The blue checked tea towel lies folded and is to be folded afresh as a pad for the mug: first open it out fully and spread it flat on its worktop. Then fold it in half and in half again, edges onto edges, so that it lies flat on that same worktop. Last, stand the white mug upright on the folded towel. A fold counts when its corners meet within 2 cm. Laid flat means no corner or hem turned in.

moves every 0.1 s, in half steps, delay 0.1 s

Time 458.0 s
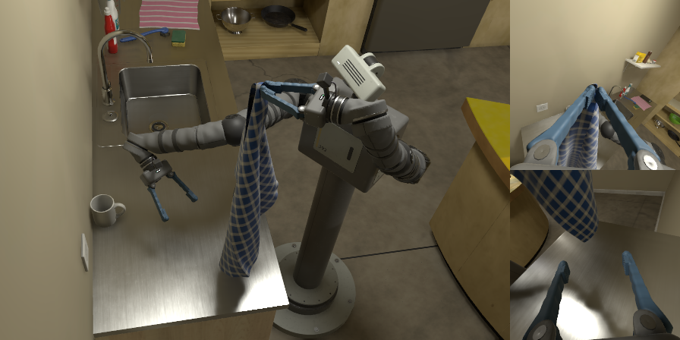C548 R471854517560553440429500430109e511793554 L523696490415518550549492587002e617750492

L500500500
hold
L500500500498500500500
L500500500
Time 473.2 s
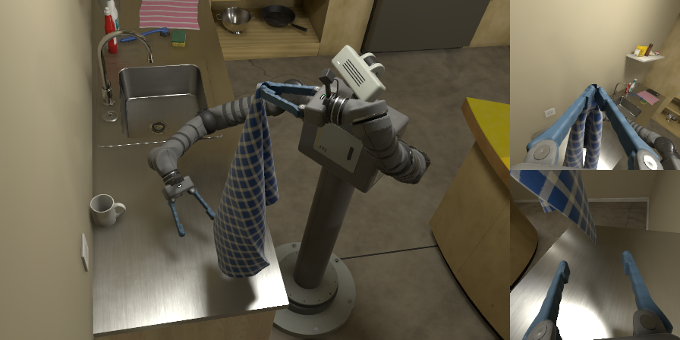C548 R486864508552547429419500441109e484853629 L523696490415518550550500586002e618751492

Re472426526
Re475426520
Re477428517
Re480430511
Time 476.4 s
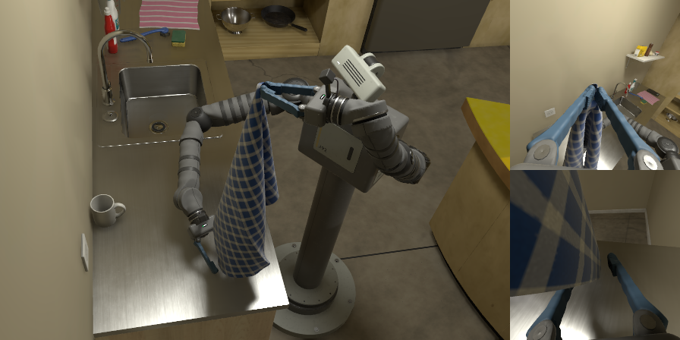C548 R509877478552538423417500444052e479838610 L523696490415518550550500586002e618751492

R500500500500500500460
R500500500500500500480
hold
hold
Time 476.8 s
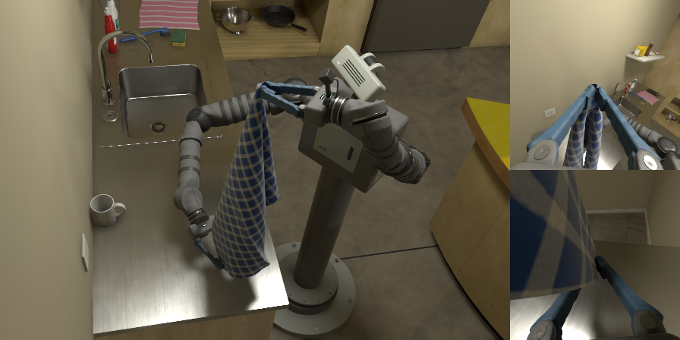C548 R509877478552538423417500444002e479838610 L523696490415518550550500586002e618751492

hold
hold
hold
hold
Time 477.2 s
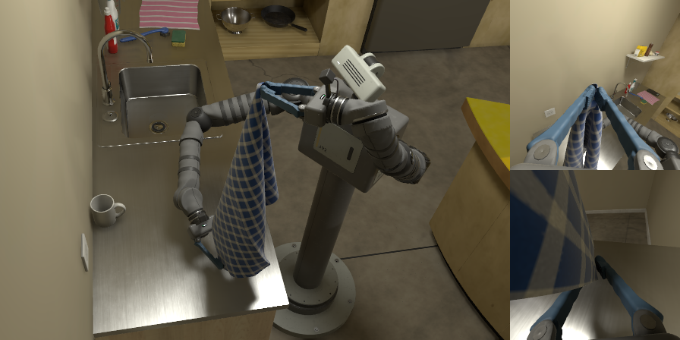C548 R509877478552538423417500444002e479838610 L523696490415518550550500586002e618751492

hold
hold
hold
hold
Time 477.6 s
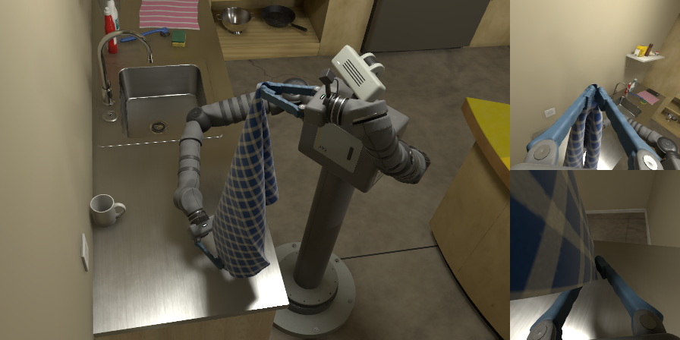C548 R509877478552538423417500444002e479838610 L523696490415518550550500586002e618751492

hold
hold
hold
hold
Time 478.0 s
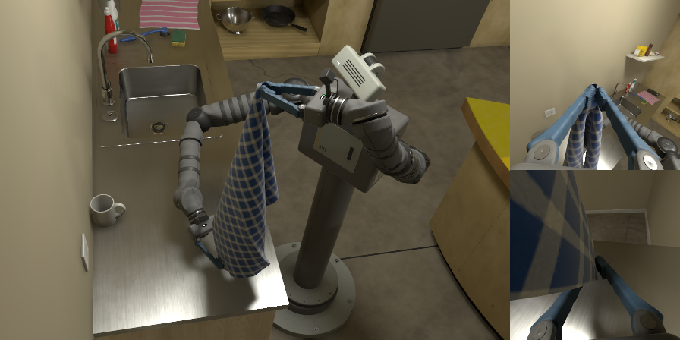C548 R509877478552538423417500444002e479838610 L523696490415518550550500586002e618751492

hold
hold
hold
hold
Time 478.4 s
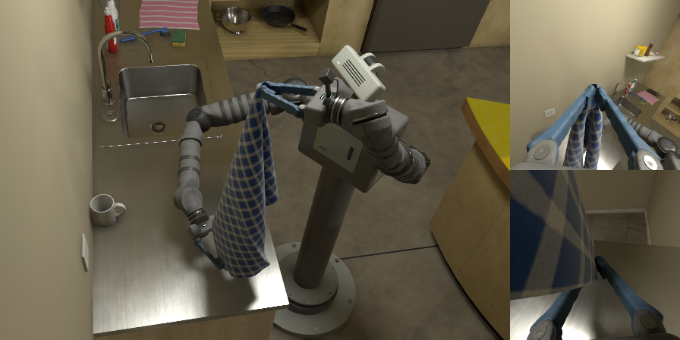C548 R509877478552538423417500444002e479838610 L523696490415518550550500586002e618751492

hold
R490488513502502502500 L496506497496500499500
R478474527505504507500 L493512493492500499500
R455448552510506514500 L484524487484498498500
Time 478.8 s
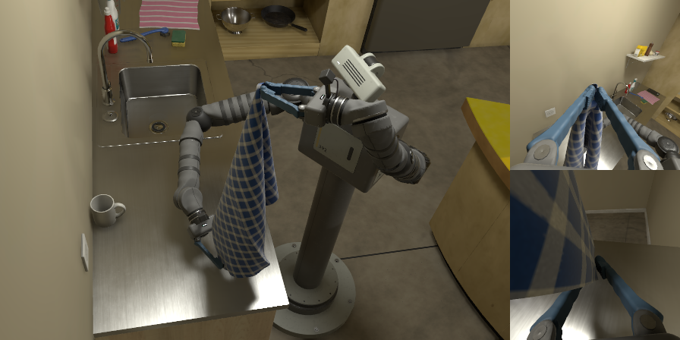C548 R507876480550539423416500445002e479836612 L523697490415519549551501586002e617750493

R436428573513508518500 L476534484478496497500
R421410589517510523500 L471546479472494496500e483488530
R413402600518510525500 L469550477470494495500e483498516
R409398603520510527500 L470552475468494495500e483498518
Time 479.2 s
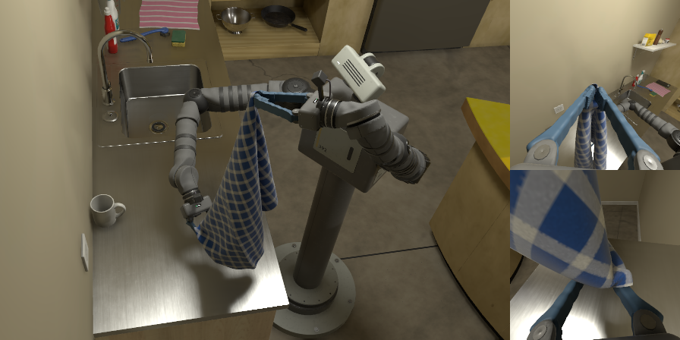C548 R496862493541550424414494450002e475820625 L519703487414527544549512587002e615748498

R409396605520512527500 L470554475468494495500e480496525
R407396605520512525500 L468552475466494495500e482502513
R409396605520512525500 L468552475466494495500e486512498
R407394605522512528500 L468550473466494495500
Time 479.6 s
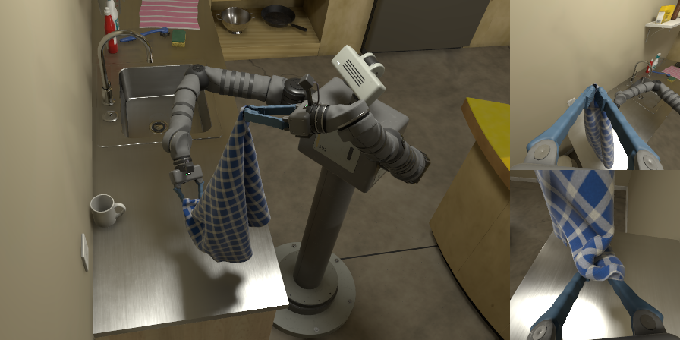C548 R481845510527563427412486455002e477807640 L514712483414536536546527584002e612748500

R409396605522512528500 L466552472468494495500
R407394605522512528500 L468548475468496495500e483510503
R407394605520512527500 L466548474468496495500e486512500
R407392605520512527500 L466550472468496495500e489516492
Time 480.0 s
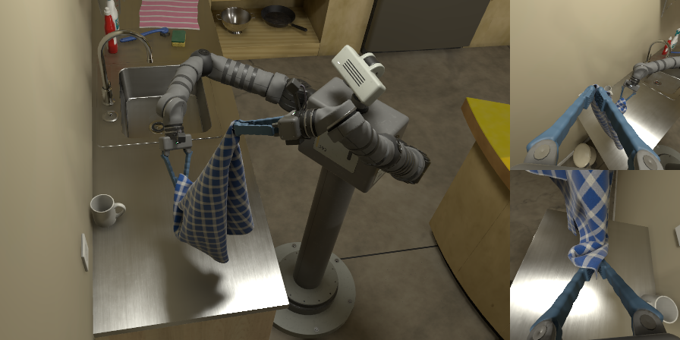C548 R468830525514573433412478458002e479800647 L509719479414543527545539580002e611750498

R406392607520512527500 L466550472468494495500
R406396607522514528500e519450523 L466554468466494495500
R404402610522514530500 L463558468466494495500
R401412614523514532500 L453572464462494494500
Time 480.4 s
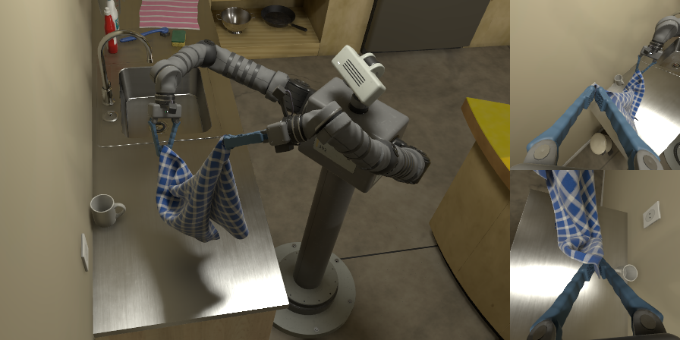C548 R453813543498581441413469462002e482794653 L503728474415550516544552573002e609754496

R394424621527516535500 L444582457460494494500
R389436624529518537500 L435596449457492493500
R387442628530518539500 L432604445455492493500
R386446630530518541500 L430608444453492493500
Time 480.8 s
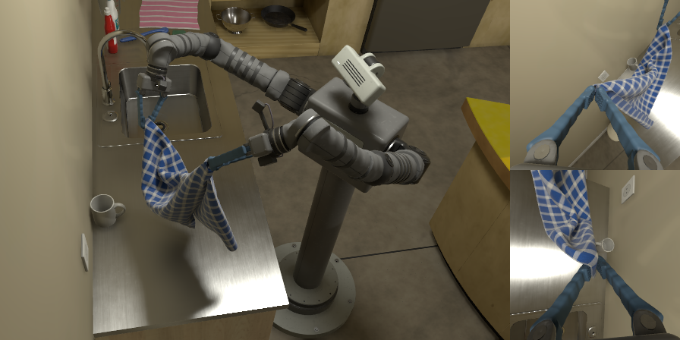C548 R433800565474586455417457464002e485787657 L492744466417555498544568559002e606762490

R386448632530518541500 L428608444452494495500
R386448632532520543500e517478521 L426608444452492495500
R386448632532520541500 L426610444453492493500
R388446632530520541500 L428608442453492493500
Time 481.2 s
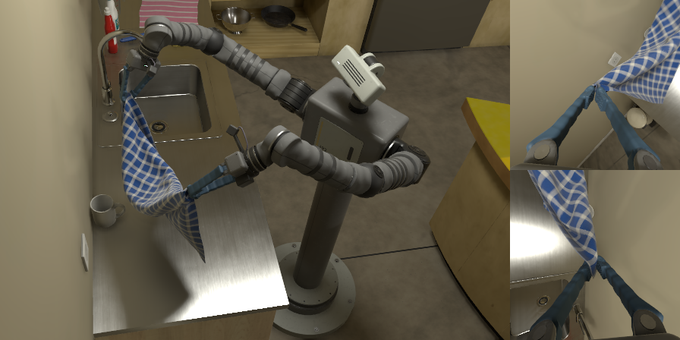C548 R415792587451583473425445464002e488784660 L480762457419555480544580541002e601772487

R393452629530518539500 L434610445455492491500
R415474614528516531500 L451612452462494486500
R447504593524512518500 L478616462473496480500
R496546562516508499500 L518620476491498470500
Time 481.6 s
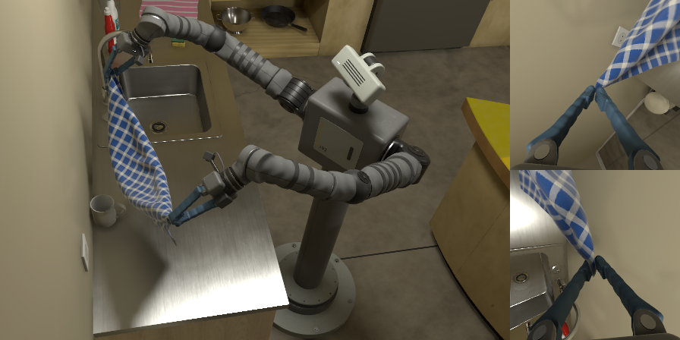C548 R401786604436576489431438462002e489783662 L471778449423554466548584525002e596778488

R539578536511504481500 L552622490504498462500
R574598518507502469500 L583616499512498461500
R594600509504500464500 L600608508516500464500
R606598507500500464500 L610602507517500470500
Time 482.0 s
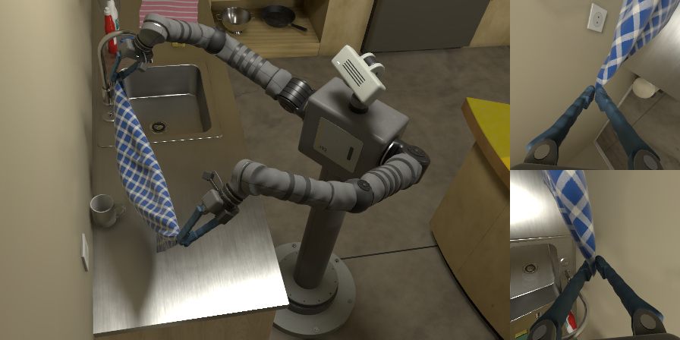C548 R407799611443582496425446460002e490789667 L479798447435568465563573526002e597783484

R613594504500498464500 L616594508517500472500e582526426
R615590504500498464500e506560529 L618592508514500474500
R615590504500498464500 L618590510514500476500
R616590506500500464500 L618590508514500476500
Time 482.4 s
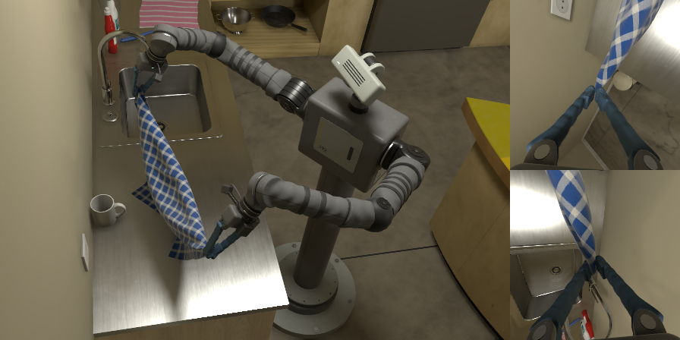C548 R425814612460591495417461460002e491797673 L498814448446579471573561531002e611787471

R616588506499500465500 L618588510514500476500
R616588506499500465500 L618588508514500476500
R617588504500498464500 L618588508514500476500
R617588504500498464500 L618588510514500476500
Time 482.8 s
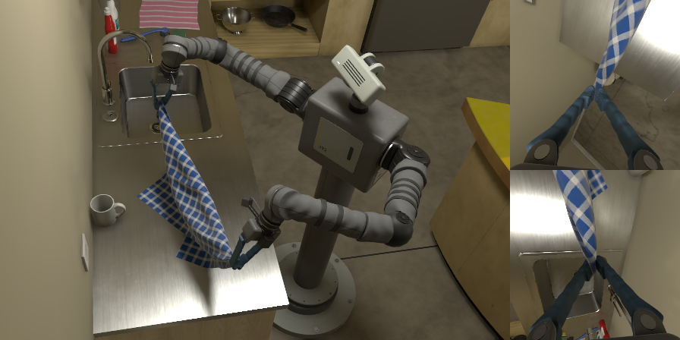C548 R444829612477597494411476460002e493808678 L517829450457587476580549535002e625791463

R617588504500498464500e525542532 L618588510514500476500
R617588504500498464500e531536535 L618588510514500478500
R618588506502500464500e534528540 L618588508514500478500
R620590507500500464500e537530538 L618588508514500478500
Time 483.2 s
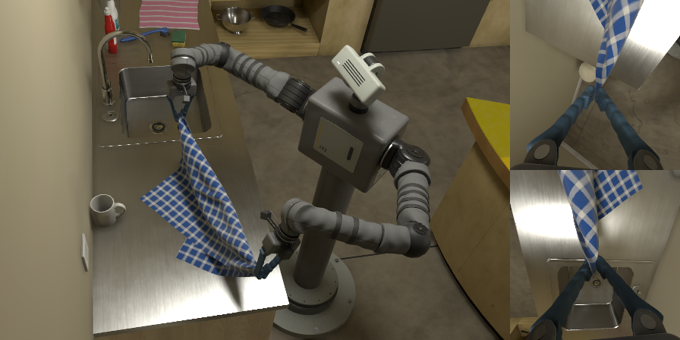C548 R465845613498600494409496459002e498818684 L539845451469594483586535538002e641797456

R616586506499500465500 L616588508514500476500
R614586506499498465500 L616588508514500476500
R614586506499498465500 L616588508514500476500
R614586506499498465500 L618588508514500476500
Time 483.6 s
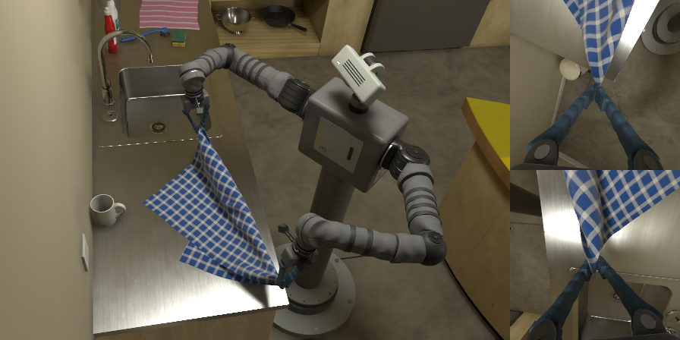C548 R482858614514599494410511459002e503822689 L556858452480597490589522540002e650801455

R614584506499500467500e541552525 L616586508512500478500
R611582505499500467500e541554523 L612584509512500478500
R605576504499500469500e539552520 L606580509511500480500
R585560503500500476500 L586564507509500481500
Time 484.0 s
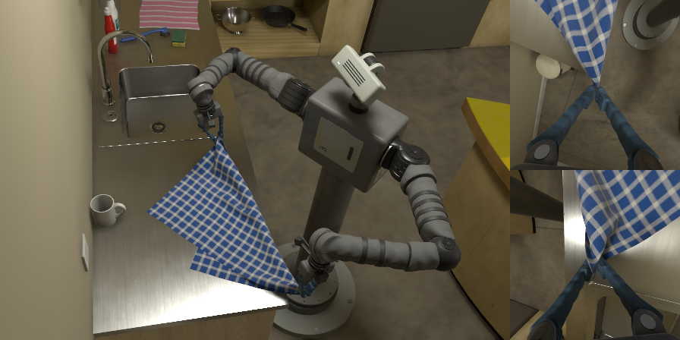C548 R501872615532594494413527458002e509830693 L575872454492600496591509541002e662806454

R561544501499500482500 L562546506508500487500
R534524501 L534526503
R516512501 L516512501503500496500
hold
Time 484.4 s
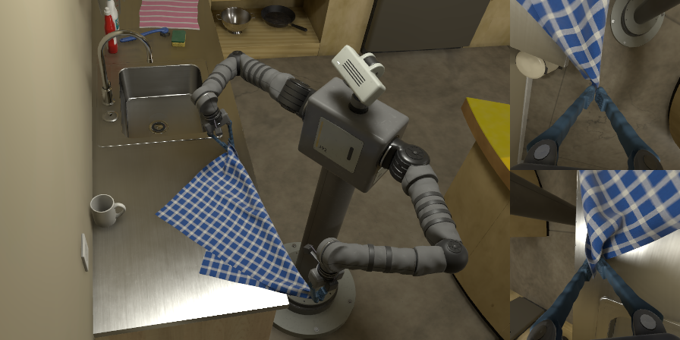C548 R511879615542591493416535458002e514835695 L585880454499600500591501541002e669809454

hold
hold
hold
hold
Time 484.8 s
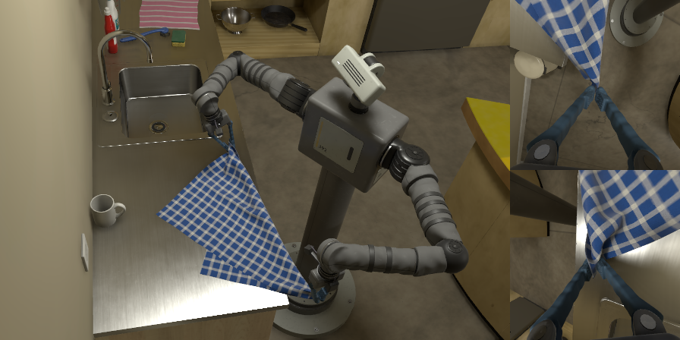C548 R511879615542591493416535458002e514835696 L585880454500600500591500541002e669809454

hold
hold
hold
hold
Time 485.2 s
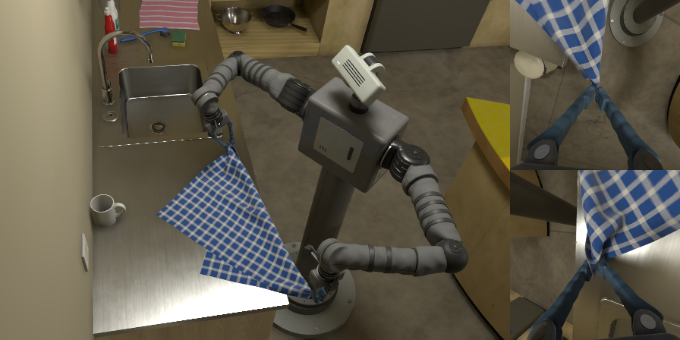C548 R511879615542591493416535458002e514835696 L585880454500600500591500541002e669809454

hold
hold
hold
R500508500500500500538
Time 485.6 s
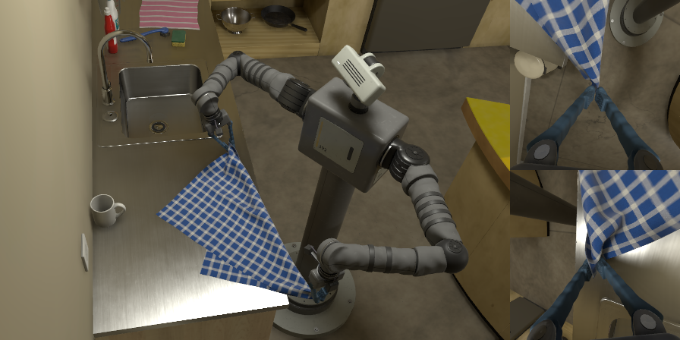C548 R511879615542591493416535458002e514835696 L585880454500600500591500541002e669809454

R500514500500500500540
R500516500500500500540
R500508502500500500540
R497486504500500500540
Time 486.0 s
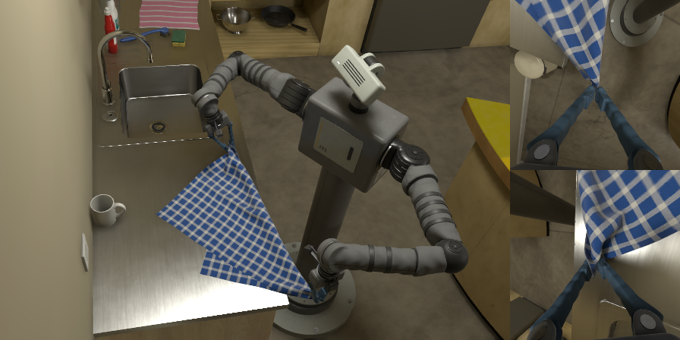C548 R511881615542591493416535458004e514835696 L585880454500600500591500541002e669809454

R495458507500500500537e496494499
R491422509500502500500e488484496
R483398505502504500500e476474488
R467404479504514503500e454462472
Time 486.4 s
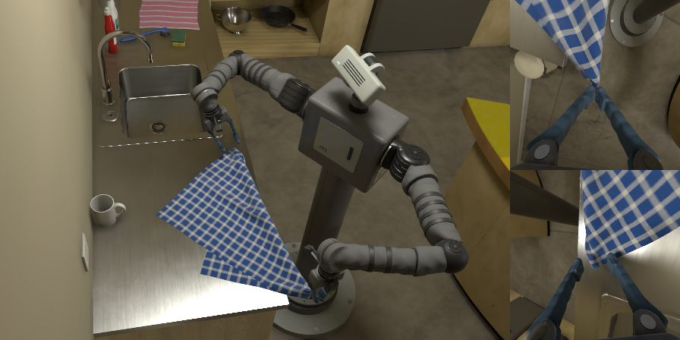C548 R510873616541591493416535459050e514834696 L585880454500600500591500541002e669809454

R450426446507522507500e432452453
R431456410511534510500e415436436
R418478388512542512500
R410490377512546514497
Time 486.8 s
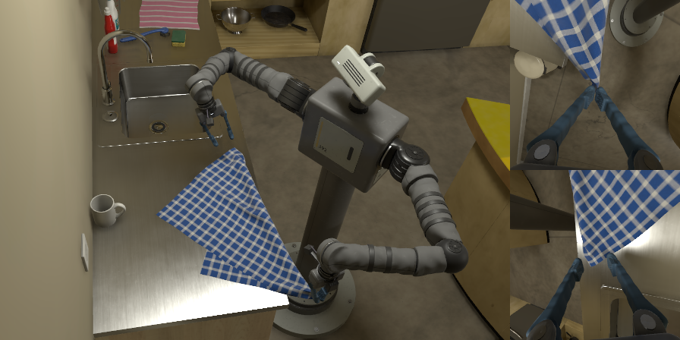C548 R501862607537593492410533471050e505827690 L585880454500600500591500541002e669809454

R407494370512548516500
R407496368512548516500
R408498366512548516500
R408498366511548518500
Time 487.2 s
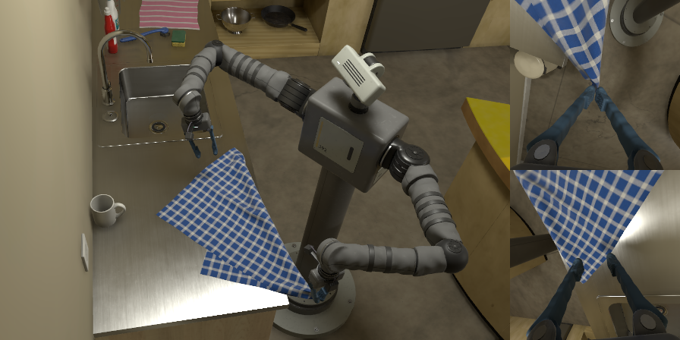C548 R486860586527596491404527499047e491809675 L585880454500600500591500541002e669809454

R408498366509548518500
R410498366509548518500
R407498368509548518500
R407498368511548518500
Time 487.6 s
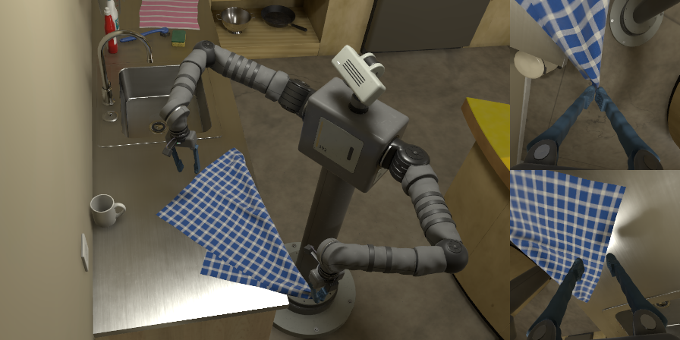C548 R471860565517598493405518526047e482795653 L585880454500600500591500541002e669809454

R407496368511548518497 L500500500
R409496370511548518500
R412498375512546516500
R427498395508538513500
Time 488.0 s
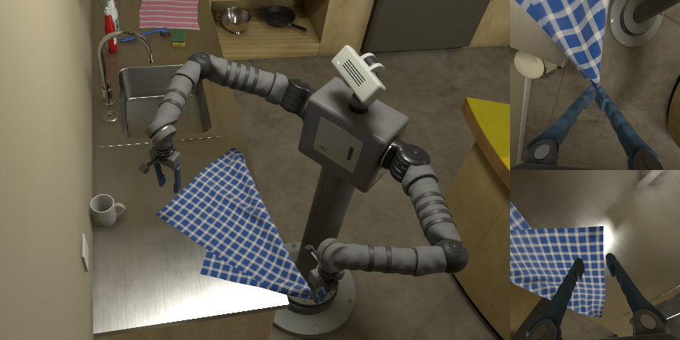C548 R456859544507600497415507552044e478788628 L585880454500600500591500541002e669809454

R446500421506528511500
R467500454503516509500
R483500479501508506500
hold
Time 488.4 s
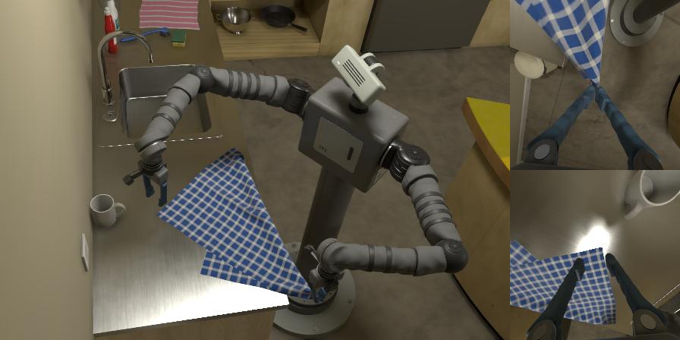C548 R448859531501600500424501564044e480788608 L585880454500600500591500541002e669809454

hold
hold
hold
hold
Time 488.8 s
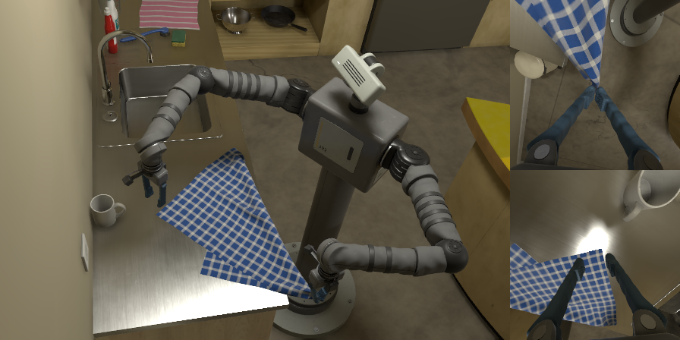C548 R447859531500600500424500565044e480788607 L585880454500600500591500541002e669809454

R506512503
R514528504500498500500
R525554508500496500500
R533574509500494500500
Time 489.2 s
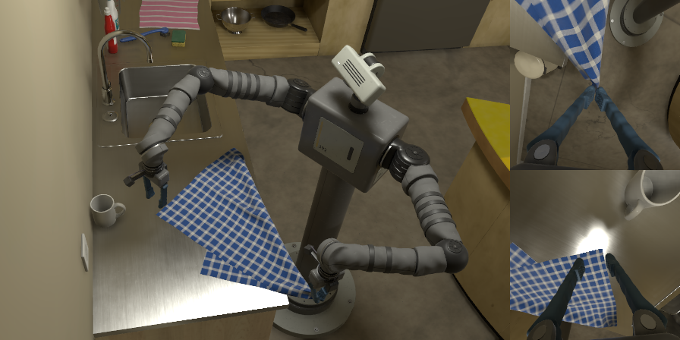C548 R449862531500600500423500564044e479789608 L585880454500600500591500541002e669809454

R537592512500494500500
R533602511500494500500
R525598508
R517588505498498500500
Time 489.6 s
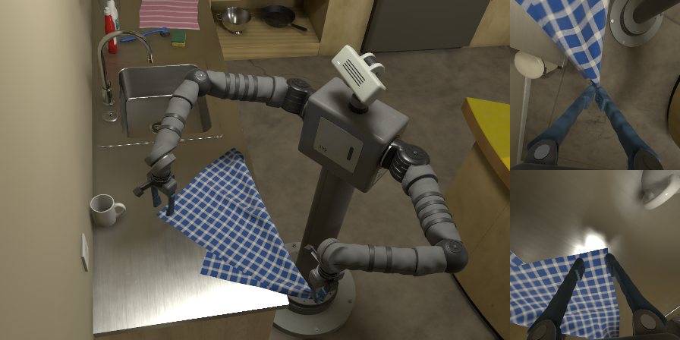C548 R454876533500600501421500562044e478794611 L585880454500600500591500541002e669809454

R510570502
R504552501
R500532500
R498518500
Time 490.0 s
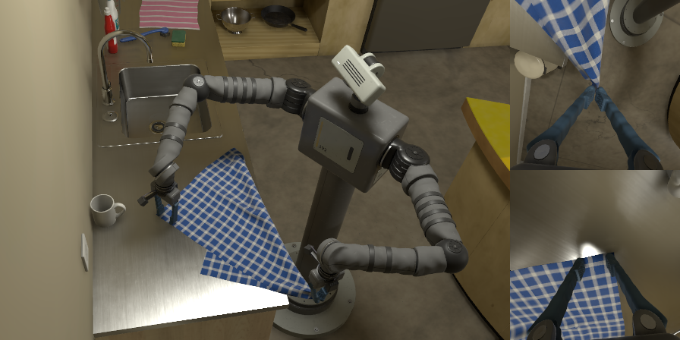C548 R456887533500600500421500561044e477801611 L585880454500600500591500541002e669809454

hold
hold
hold
R502508500502498500490
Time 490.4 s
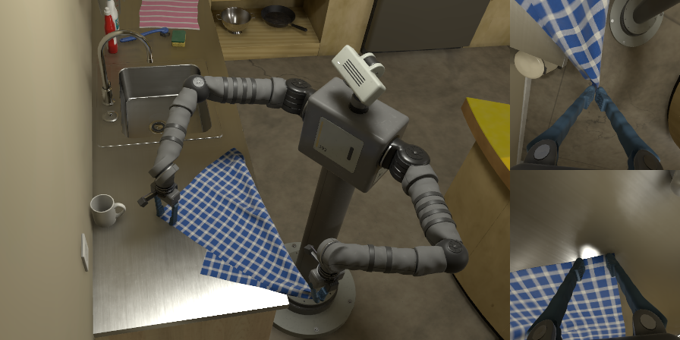C548 R455888533500600499421500562044e477801611 L585880454500600500591500541002e669809454

R504510501502498500490
R506510499502498500490
R506512499502500500490
R506510499502500500490
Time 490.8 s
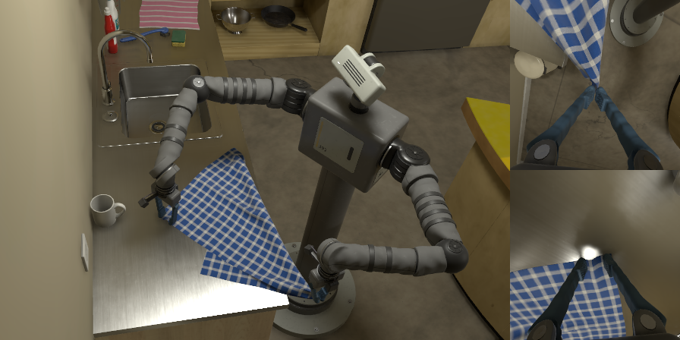C548 R456888533500600500421500561034e477801611 L585880454500600500591500541002e669809454

R506512499502500500490
R506512499500500500490
R506514499
R504514499502500500490
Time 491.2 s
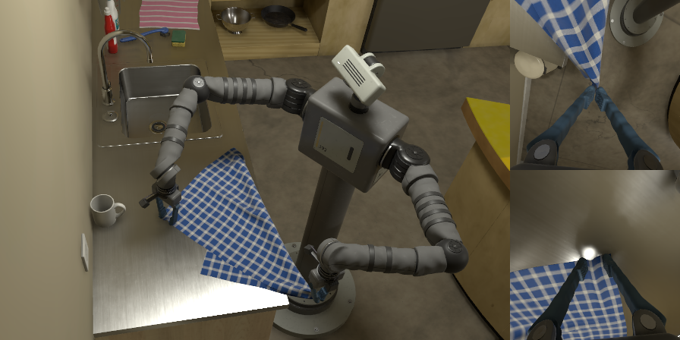C548 R457888532500600499421500561023e477802611 L585880454500600500591500541002e669809454

R502512500502500500490
R502512502502500500490
R499510504502500500493
R499508504502500500494
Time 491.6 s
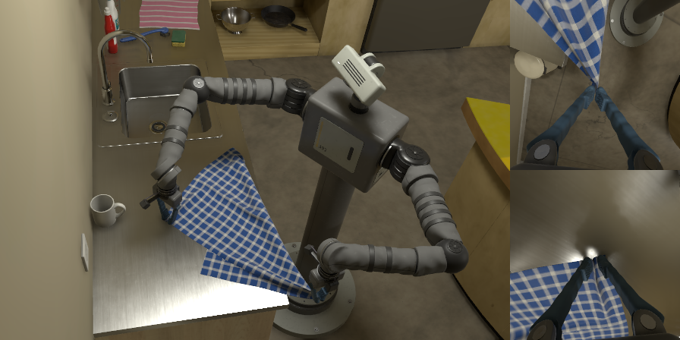C548 R457889532500600500421500561007e477802610 L585880454500600500591500541002e669809454

R500504502
R500502502
R500496502
R500488502
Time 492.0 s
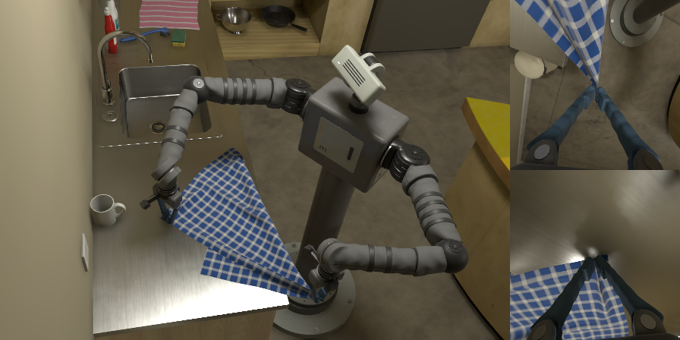C548 R457889532500600500421499561003e477801610 L585880454500600500591500541002e669809454

R500474502
R500456502
R500442500
R498440500
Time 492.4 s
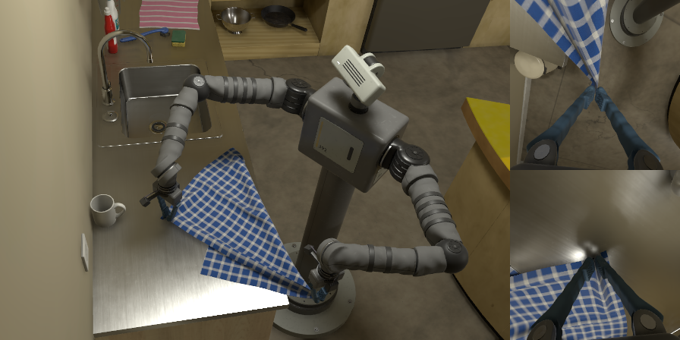C548 R457883532499600500421499561002e477799611 L585880454500600500591500541002e669809454

R500448500
R498466500
hold
hold
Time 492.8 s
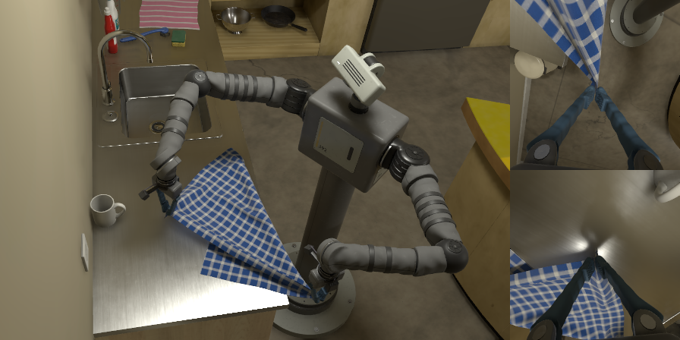C548 R457876532499600500421499561002e477796611 L585880454500600500591500541002e669809454

hold
hold
hold
hold
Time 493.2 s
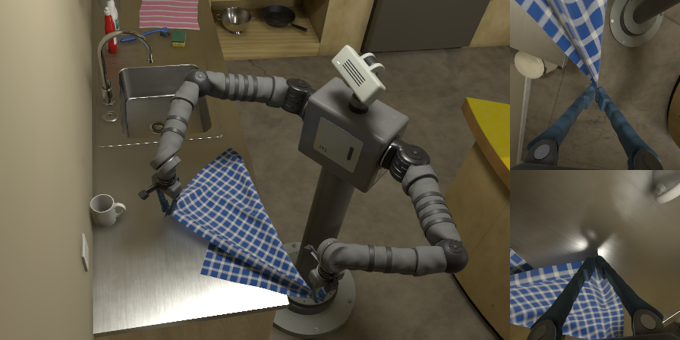C548 R457876532500600501421499561002e478795611 L585880454500600500591500541002e669809454

hold
R508482513496502499500e500486526 L491482503504502503500
R516462529490508498500 L481462507507502505500
R530426553482514497500 L463428514515504510500
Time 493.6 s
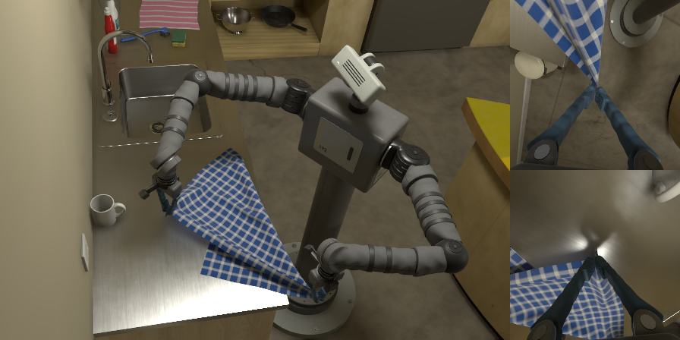C548 R458875533500600500421500561002e478795612 L585879454499600501591500541002e669809454

R541402571477520494500 L451404519522506514500
R550382583473524494500 L440386521528508517500
R553374589473526494500 L436378522529508519500
R554370592471526493500 L433374524529508519500
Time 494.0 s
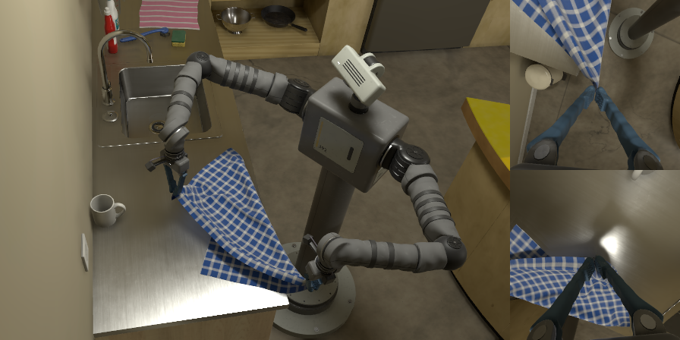C548 R465856546501599484430512570002e479791639 L575861458490598516593503537002e665804454

R554370594471526493500 L433374524529508519500
R554370594471526493500 L435372524529508519500
R554370594473526494500 L435374526529508519500
R554372594473526494500 L437374525527508518500
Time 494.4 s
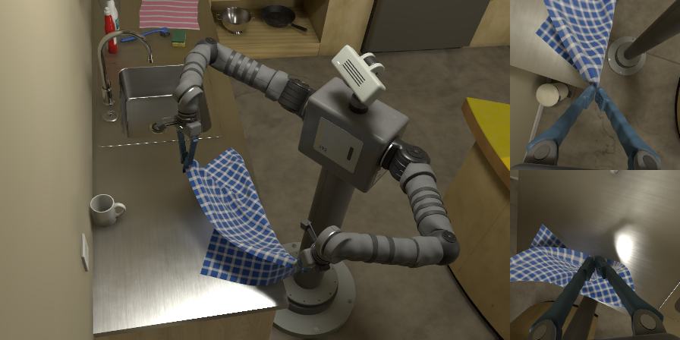C548 R473838559500595469440524576002e483794657 L566842461482594530594507534002e659799454

R556374596471524491500 L441378525527508518500
R557378600469522489500 L449380526525506518500
R559380602467518489500 L457384528525506518500
R561382605468516487500 L463386529524504518500
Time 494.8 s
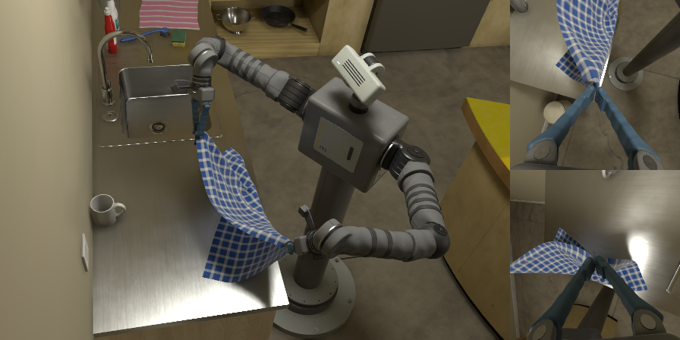C548 R483815577498587451453542578002e492805677 L556820466474584547594512532002e649793456

R562384607468516487500 L467388529523504520500
R562384607468514487500 L467390531523504520500
R564384607468514487500 L469388532523506520500
R562382607468514487500 L467388529524506518500
